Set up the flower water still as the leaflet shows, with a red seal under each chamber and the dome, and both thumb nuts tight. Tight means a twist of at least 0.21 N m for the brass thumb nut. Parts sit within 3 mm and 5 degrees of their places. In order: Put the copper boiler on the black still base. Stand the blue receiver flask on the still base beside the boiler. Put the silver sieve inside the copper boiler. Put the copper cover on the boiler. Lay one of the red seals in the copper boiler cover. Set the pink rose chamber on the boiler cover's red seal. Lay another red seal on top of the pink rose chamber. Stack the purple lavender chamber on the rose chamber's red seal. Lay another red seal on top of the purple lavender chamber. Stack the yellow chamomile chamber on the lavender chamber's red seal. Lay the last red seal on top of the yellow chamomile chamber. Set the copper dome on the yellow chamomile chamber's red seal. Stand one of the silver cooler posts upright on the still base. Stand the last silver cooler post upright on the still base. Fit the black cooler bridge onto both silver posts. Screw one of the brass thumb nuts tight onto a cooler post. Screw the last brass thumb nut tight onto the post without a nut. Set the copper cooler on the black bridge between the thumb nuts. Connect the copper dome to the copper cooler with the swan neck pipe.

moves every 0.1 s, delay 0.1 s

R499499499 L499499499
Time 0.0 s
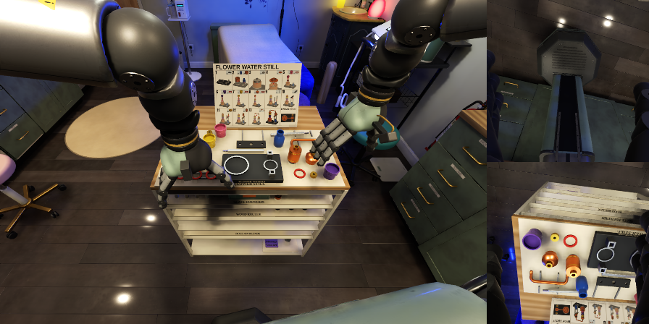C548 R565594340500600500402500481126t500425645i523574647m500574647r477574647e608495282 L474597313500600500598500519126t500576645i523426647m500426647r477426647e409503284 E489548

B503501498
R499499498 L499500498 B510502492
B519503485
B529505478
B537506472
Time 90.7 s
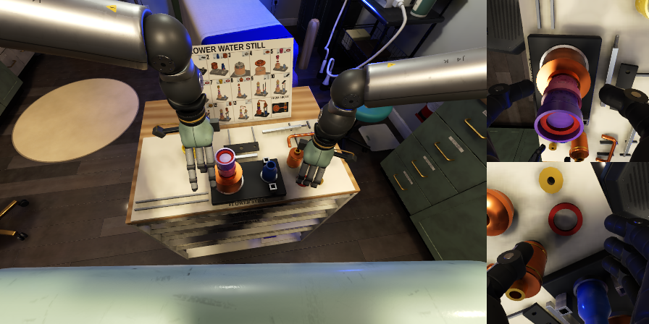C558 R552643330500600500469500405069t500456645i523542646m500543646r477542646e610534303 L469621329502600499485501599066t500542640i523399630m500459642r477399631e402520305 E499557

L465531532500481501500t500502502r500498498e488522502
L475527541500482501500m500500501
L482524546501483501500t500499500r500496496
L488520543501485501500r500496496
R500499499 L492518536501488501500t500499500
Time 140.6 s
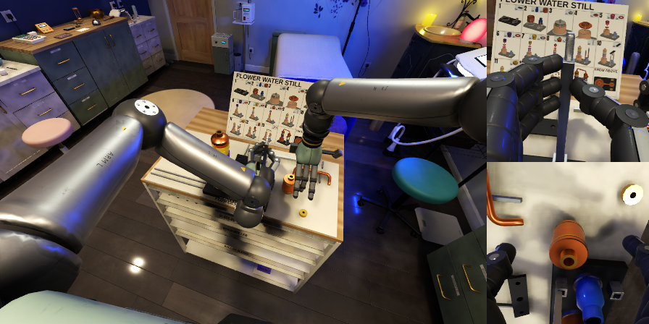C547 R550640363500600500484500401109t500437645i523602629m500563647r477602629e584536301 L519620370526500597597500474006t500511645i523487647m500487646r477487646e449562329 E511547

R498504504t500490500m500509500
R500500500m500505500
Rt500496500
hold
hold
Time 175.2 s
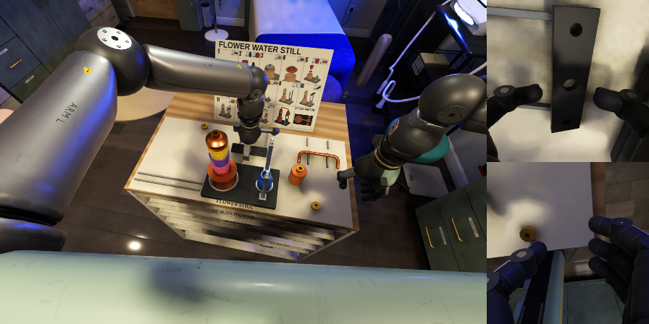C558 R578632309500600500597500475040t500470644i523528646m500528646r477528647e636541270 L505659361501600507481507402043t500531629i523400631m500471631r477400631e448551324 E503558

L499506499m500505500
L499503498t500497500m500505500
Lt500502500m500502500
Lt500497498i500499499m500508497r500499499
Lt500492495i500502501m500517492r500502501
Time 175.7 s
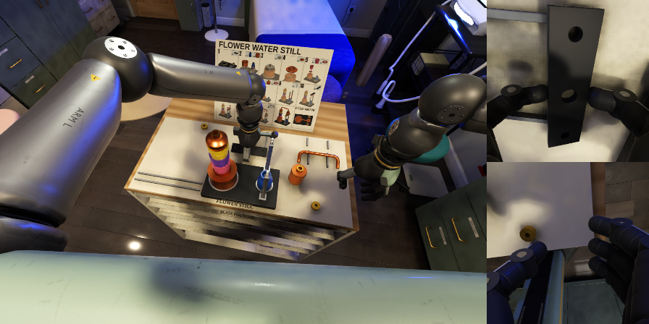C558 R578632309500600500597500475040t500470644i523528646m500528646r477528647e636541270 L505662361501600507482507402034t500527629i523400632m500476631r477400632e448552324 E503558

Lt500486493i500505504m500522488r500505504
Lt500487494i500506505r500506505
Lt500487495i500505503m500516492r500505503
Lt500490498i500503502m500509499r500503502
Lt500490497i500503502r500502502
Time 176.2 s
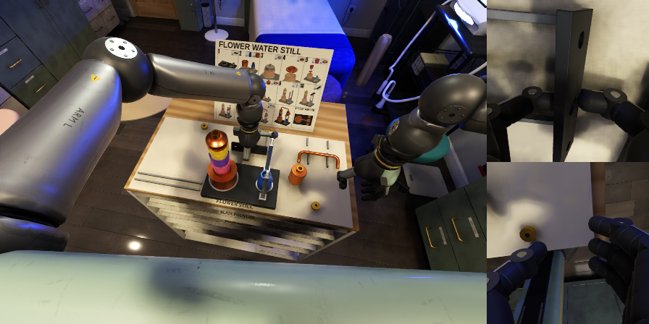C558 R578632309500600500597500475040t500470644i523528646m500528646r477528647e636541270 L505662361501600507482507402006t500517626i523409639m500494622r477409639e448553324 E503558

Lt500488495i500506503m500511498r500506503
Lt500486492i500505503m500514494r500504503
Lt500485491m500515492r500501501
Lt500484490i500506503m500516491
Li500505503m500517491
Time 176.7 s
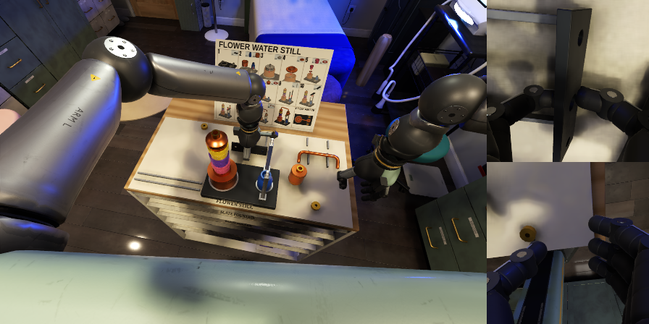C558 R578632309500600500597500475040t500470644i523528646m500528646r477528647e636541270 L505662361501600508482508402004t500515629i523414641m500494626r477412641e448552324 E503558

Lm500517490
L498495498i500505503
L498490498
L498484499i500503501
L498479499
L499472498i500501500
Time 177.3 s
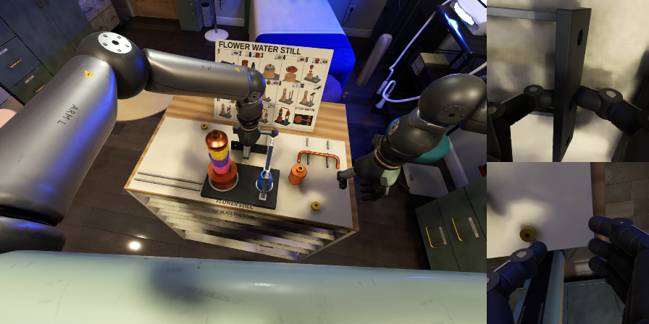C558 R578632309500600500597500475040t500470644i523528646m500528646r477528647e636541270 L505658361502600508482508402004t500515630i523419644m500494626r477412641e447550324 E503558

L500467499i500503501
L499472499
L499482499
R499499499 L499490499
hold
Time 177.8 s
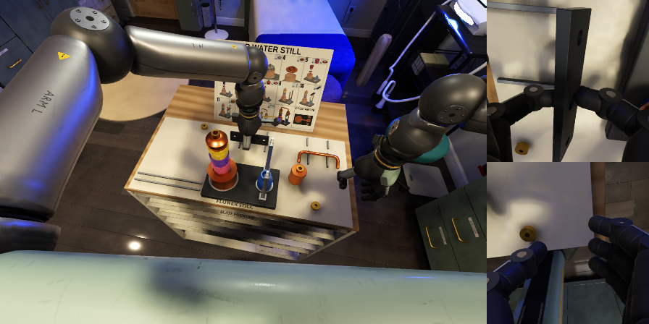C558 R578632309500600500597500475040t500470644i523528646m500528646r477528647e636541270 L505645361502600508482508402004t500515630i523421645m500494626r477412641e444542324 E503558

L499499499
hold
L498500499
L492501499e498499500
L484502500e490498500
L472504502501500500500e479500500
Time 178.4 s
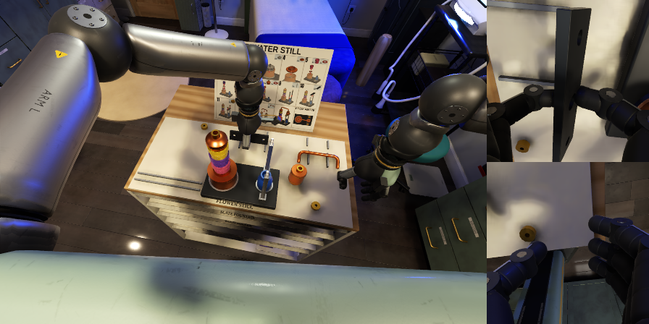C558 R578632309500600500597500475040t500470644i523528646m500528646r477528647e636541270 L503645361501600507481507402004t500515630i523421645m500494626r477412641e442541323 E503558

L463507503e470501499
L458509504501500499500e468503498
L457510504e469505497
L459511504501500500500e471505496
L463513503501500500500e477506496
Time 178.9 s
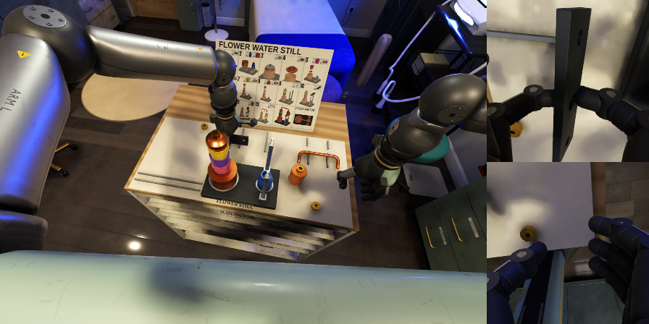C558 R579632309500600500597500475040t500470644i523528646m500528646r477528647e637541270 L485649363502600509482509402004t500515630i523422645m500494627r477412641e428542322 E503558

L472516503
L481518502501500500500
L489517501
L494513500
L498509499
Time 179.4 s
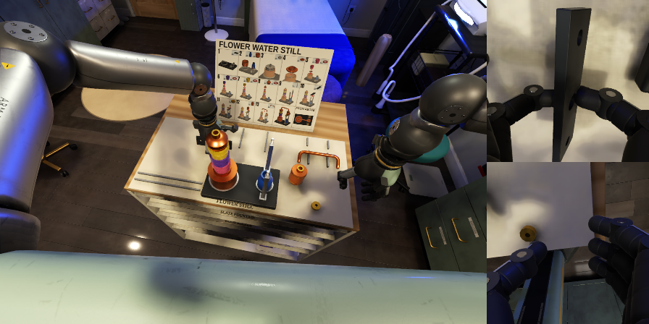C558 R579632309500600500597500475040t500470644i523528646m500528646r477528647e637541270 L472658365502599510482510402004t500515630i523422645m500494627r477412641e419547321 E503558

L499506499t500488492m500513492
Lt500496498m500505498r500499500
Lt500501500m500501500
Lm500499500
Lt500501499
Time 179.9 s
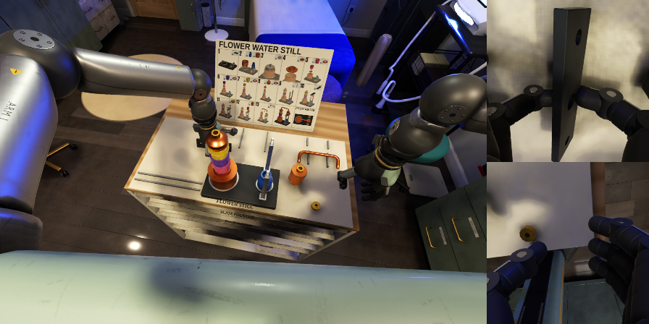C558 R579632309500600500597500475040t500470644i523528646m500528646r477528647e637541270 L472661365502599510482511402004t500515630i523421644m500494627r477412641e419549321 E503558

Lt500501499m500499499
Lm500499499
Lt500505500m500496500
L499499500t500502500m500498500
L500500501t500504500i500495498m500494501r500498499
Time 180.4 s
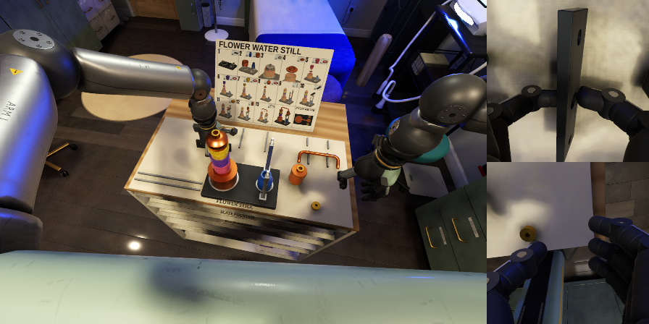C558 R579632309500600500597500475040t500470644i523528646m500528646r477528647e637541270 L472661365502599511482511402008t500517629i523421645m500492627r477412640e419549321 E503558

L500500502t500500499i500491495m500497502r500494496
L500500502t500503500i500489494m500493503r500491493
L499500502t500499500i500485490m500496502r500493495
L499499502499500500500t500503501i500487491m500494502r500496497
L500499503498500500500t500500501i500489492m500498501r500496497
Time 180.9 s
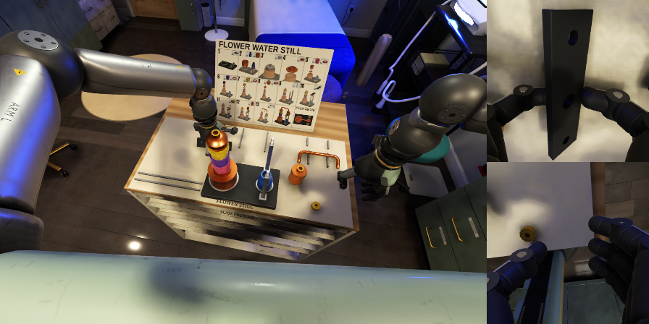C558 R579632309500600500597500475040t500470644i523528646m500528646r477528647e637541270 L472661367502599510482510402019t500520629i523408637m500484630r477405636e421549321 E503558

L500500503496500501500t500504501i500493495m500495501r500495496
L500500503495500501500t500501500i500495496m500498500
L500500503496500501500t500505500m500496500r500496496
L500500502497500500500t500508500m500493500r500497497
L500500502497500500500t500512499m500488499r500497497
